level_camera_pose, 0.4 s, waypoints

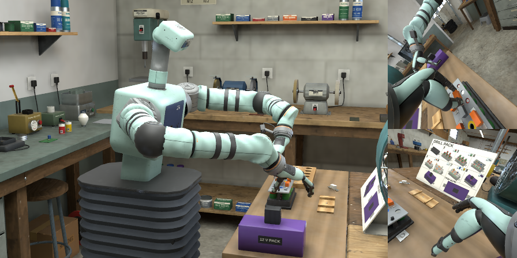R 282 444 1405, 7 86 50, 99 0 -14, 81, tips 13 -10 103, 18 89 104, 3 90 105. L 267 442 1607, 0 100 -1, 31 1 95, 9, tips 13 -23 105, 13 -52 106, 6 -37 53. Base. Camera 542, 0 18 98, 100 0 0
R571611601507586550599500486081t500500500i500500500m500500500 L567610652500600499531501595009t500500500i500500500m500500500 B500500500

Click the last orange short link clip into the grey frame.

R571611601508587550599500485081 L566615649500600498530502595000t501483495i503517494
